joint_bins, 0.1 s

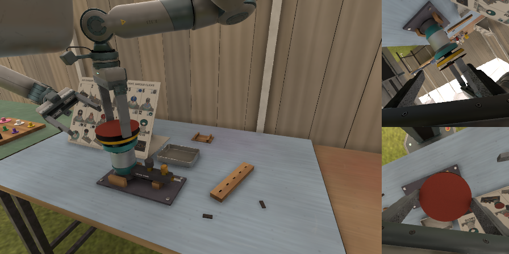R joints 78 5 -110 130 -113 82 -22, 306 31 195, 0 0 -100, 48 87 0, 123. L joints 32 67 -83 108 156 -49 -152, 315 178 190, -17 -97 -19, 88 -24 42, 103. Torso joints 940. Base. Camera -105 -379 431, 83 36 -42, 39 -92 -2

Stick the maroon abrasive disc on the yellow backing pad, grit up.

128 128 128 128 128 128 128 240 128 128 128 128 128 128 128 205 128 128 128 128
